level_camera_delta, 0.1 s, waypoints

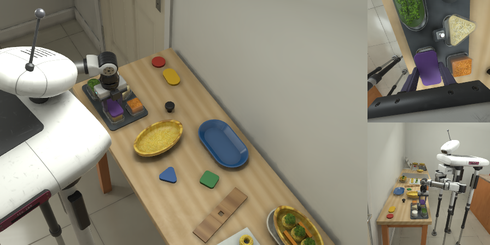R -208 1354 1118, 0 100 0, 83 0 55, 49. Base. Camera 1418, 4 79 61, 100 -5 0

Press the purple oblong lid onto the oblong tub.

R500502500500499500487 B500500500
